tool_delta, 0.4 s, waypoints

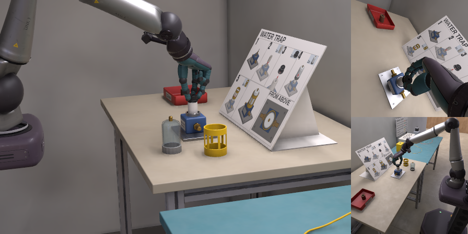R 34 379 1629, 0 100 0, 64 0 77, 19, tips 15 29 124, 24 61 125, 5 65 125, -10 43 56, -22 42 51. Base. Camera 494, -1 26 96, 100 3 0

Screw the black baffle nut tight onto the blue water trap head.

R499500501500499565485t503529489i497485495m500483492r500500500l501499500 B500500500
